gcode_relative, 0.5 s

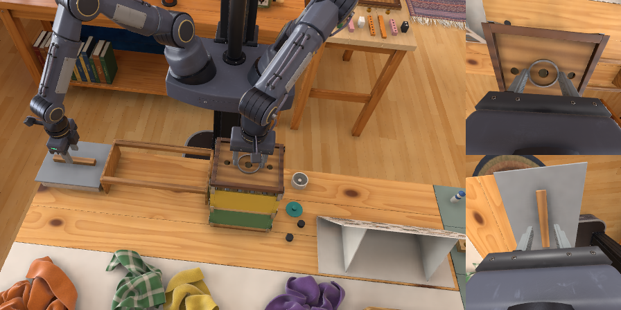R 409 -493 99, 0 0 -100, -100 0 0, 42. L 487 83 281, 0 0 -100, 1 -100 0, 64. Camera 1058 42 1122, -57 -1 -82, -9 99 6

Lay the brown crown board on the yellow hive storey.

T1 G91 G1 X-0.1 Y0.1 Z0.0
T2 G91 G1 X-0.8 Y0.2 Z-18.8 A-0.4 B0.2 C-0.1 S75.6
